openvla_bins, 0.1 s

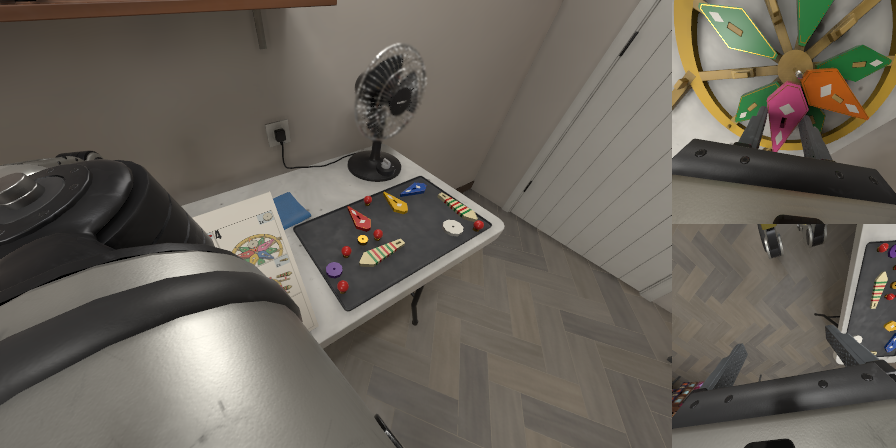R 338 47 129, 0 70 72, -66 -54 52, 110. L -510 32 633, 0 70 72, -91 -30 29, 44. Base. Head 49 46. Camera 1264, 0 -70 -72

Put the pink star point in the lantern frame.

128 128 128 128 128 128 255 128 129 129 128 128 128 79 128 128 128 128 128
